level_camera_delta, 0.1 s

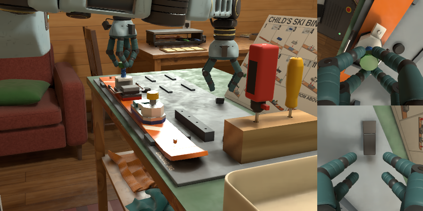R 183 246 973, 0 100 0, 99 0 -13, 38, tips 19 -27 131, 19 27 131, -19 27 131, -19 -27 131. L -112 200 1096, 0 100 0, 66 0 75, 8, tips 19 10 132, 19 -15 132, -19 -5 132, -19 8 132. Base. Camera 1140, 0 30 95, 100 0 0

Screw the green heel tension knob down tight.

R500500500i500500500m500500500r500501500 L498500501500578500492t500476484i500534477m500535473r500463472 B500500500
